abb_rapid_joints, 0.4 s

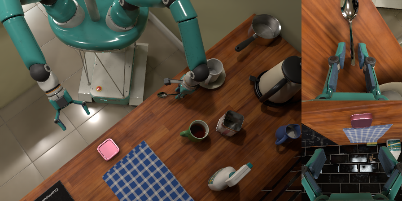R joints -20 40 87 6 14 -32, 656 47 134, 58 49 -65, -64 77 1, 96. L joints 32 29 83 -6 64 63, 462 451 21, 1 -22 -97, -100 -4 0, 24. Torso joints 534. Camera 888 349 1139, -32 -2 -95, -8 100 1
T_ROB_R: MoveAbsJ [-20.3,40.0,87.3,6.1,13.7,-31.8], vmax, fine, tool0;
T_ROB_R: g_MoveTo 95.8;
T_ROB_L: MoveAbsJ [32.3,28.9,82.9,-6.2,64.0,62.6], vmax, fine, tool0;
T_ROB_L: g_MoveTo 24.0;
Set_torso [534.4];

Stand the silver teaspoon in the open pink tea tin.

T_ROB_L: MoveAbsJ [32.4,29.1,82.9,-5.4,64.3,62.2], vmax, fine, tool0;
